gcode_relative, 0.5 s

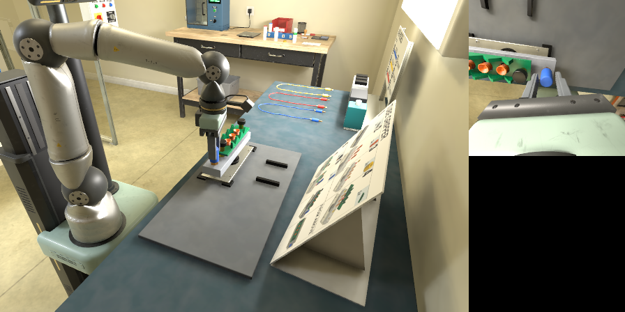R 366 164 117, 0 0 -100, 23 -97 0, 34. Camera 662 -438 529, -31 78 -54, 92 38 2

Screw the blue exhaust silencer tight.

G91 G1 X0.1 Y0.3 Z0.0 A0.0 B0.0 C-1.6 S11.4
